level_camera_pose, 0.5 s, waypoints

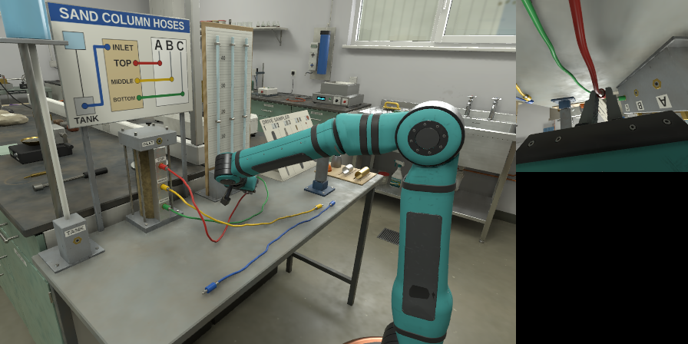R -20 479 1058, 26 64 72, -94 0 34, 15. Base. Camera 1371, 1 36 93, 100 -4 0
R495620514526564572406500534015 B500500500

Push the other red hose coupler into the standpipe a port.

R494619515505564576400500507000
